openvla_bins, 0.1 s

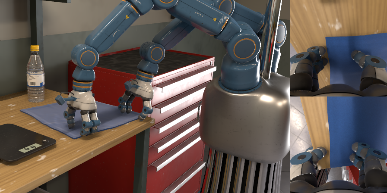R -38 52 1335, -29 95 15, -73 -31 60, 53, tips 0 -38 116, 15 37 117, -15 38 117. L -204 91 1172, -11 97 22, -74 -23 63, 54, tips 0 39 116, 15 -37 117, -15 -37 117. Camera 1349, 6 -95 -29

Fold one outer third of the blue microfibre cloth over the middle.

128 128 128 128 128 128 123 128 127 128 128 128 128 128 128 128 128 128 128 128 128 128 121 128 128 128 128 128 128 128 128 128
